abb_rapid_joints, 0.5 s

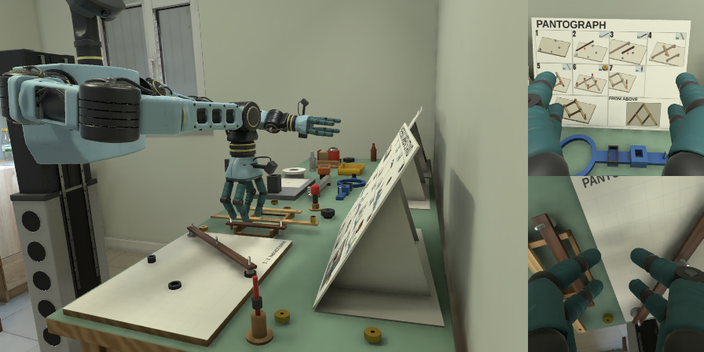R joints 82 29 -91 96 -97 86 2, 462 -74 69, -2 -1 -100, -42 -91 2, 28, tips 19 -22 131, 19 22 131, -19 22 131, -19 -22 131. L joints 27 77 -37 89 -145 -2 -46, 646 464 215, 98 -14 -13, -14 -99 0, 112, tips 19 66 131, 19 -66 131, -19 -66 131, -19 66 131. Torso joints 657. Base. Camera 701 -894 326, -22 95 -20, 98 21 -5
T_ROB_R: MoveAbsJ [82.2,28.5,-91.3,95.7,-96.8,86.4,2.3], vmax, fine, tool0;
T_ROB_R: g_MoveTo 27.6;
T_ROB_R: Set_thumb [18.5,-21.9,130.9];
T_ROB_R: Set_index [18.6,21.8,131.1];
T_ROB_R: Set_middle [-18.6,21.9,131.0];
T_ROB_R: Set_ring [-18.6,-22.1,131.1];
T_ROB_L: MoveAbsJ [27.4,77.2,-36.5,88.8,-145.1,-2.1,-46.3], vmax, fine, tool0;
T_ROB_L: g_MoveTo 111.7;
T_ROB_L: Set_thumb [18.6,66.1,131.0];
T_ROB_L: Set_index [18.6,-66.1,131.0];
T_ROB_L: Set_middle [-18.6,-66.1,131.0];
T_ROB_L: Set_ring [-18.6,66.1,131.0];
Set_torso [656.7];
Set_base [0.0,0.0,0.0];

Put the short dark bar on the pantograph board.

T_ROB_R: MoveAbsJ [80.2,14.3,-92.8,81.5,-98.5,83.4,-11.5], vmax, fine, tool0;
T_ROB_R: g_MoveTo 27.7;
T_ROB_R: Set_thumb [18.5,-22.1,131.0];
T_ROB_R: Set_index [18.6,22.5,131.2];
T_ROB_R: Set_middle [-18.6,22.2,130.8];
T_ROB_R: Set_ring [-18.6,-22.5,130.6];
